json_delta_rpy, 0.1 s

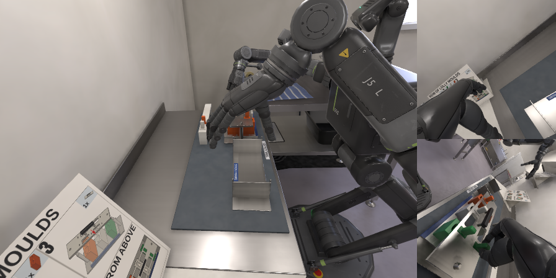R 488 -265 130, 34 3 -94, -4 100 2, 2, tips 15 34 125, 16 56 126, 7 45 65, -10 42 57, -22 42 52. L 479 379 302, 0 0 -100, -100 0 0, 96, tips 15 12 123, 21 -106 124, 4 -106 125, -13 -107 122, -28 -104 102. Base. Camera 501 747 534, 11 -84 -54, -99 -8 -8

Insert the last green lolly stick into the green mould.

{"right": {"position": {"x": 0.0, "y": 0.7, "z": 0.1}, "grip": 0.00}}
